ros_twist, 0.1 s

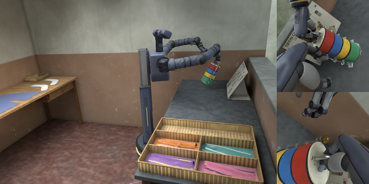R 629 117 1041, 3 -1 -100, 33 95 0, 0, tips 14 66 111, 16 23 110, 5 33 114, -10 43 56, -23 42 51. L 541 242 1080, -1 0 -100, -57 82 0, 46, tips 15 -16 124, 23 -77 126, 6 -77 125, -10 -40 66, -22 -39 59. Base. Camera -105 -2141 1630, -4 94 -34, 100 1 -8

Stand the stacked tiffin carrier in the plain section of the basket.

right_twist: {linear: {x: 0.000, y: 0.000, z: 0.000}, angular: {x: 0.00, y: 0.00, z: 0.00}}
right_gripper: {position: 0.000}
right_thumb: {thumb_x: 0.000, thumb_y: 0.000, thumb_z: 0.000}
right_index: {index_x: 0.000, index_y: 0.000, index_z: 0.000}
right_middle: {middle_x: 0.000, middle_y: 0.000, middle_z: 0.000}
right_ring: {ring_x: 0.000, ring_y: 0.000, ring_z: 0.000}
right_little: {little_x: 0.000, little_y: 0.000, little_z: 0.000}
left_twist: {linear: {x: 0.000, y: 0.000, z: 0.000}, angular: {x: 0.00, y: 0.00, z: 0.00}}
left_gripper: {position: 0.046}
left_thumb: {thumb_x: 0.000, thumb_y: 0.000, thumb_z: 0.000}
left_index: {index_x: 0.000, index_y: 0.000, index_z: 0.000}
left_middle: {middle_x: 0.000, middle_y: 0.000, middle_z: 0.000}
left_ring: {ring_x: 0.000, ring_y: 0.000, ring_z: 0.000}
left_little: {little_x: 0.000, little_y: 0.000, little_z: 0.000}
cmd_vel: {linear: {x: 0.000, y: 0.000}, angular: {z: 0.00}}
